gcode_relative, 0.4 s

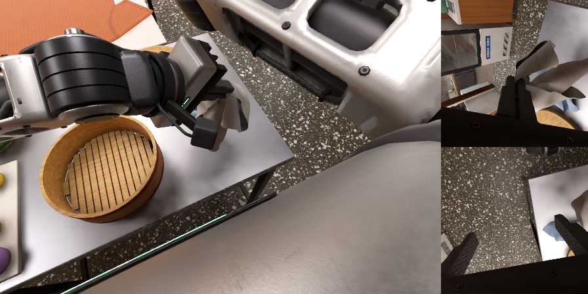R 269 -373 1108, 0 0 -100, 0 100 0, 110. L 321 -136 1026, 25 -75 -61, 8 65 -76, 2. Base. Head -25 62. Camera 98 -27 1290, 43 -20 -88, -42 -91 0

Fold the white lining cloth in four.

T1 G91 G1 X0.0 Y-0.1 Z5.9
T2 G91 G1 X-0.1 Y0.0 Z6.0 A0.0 B0.0 C0.0 S0.4
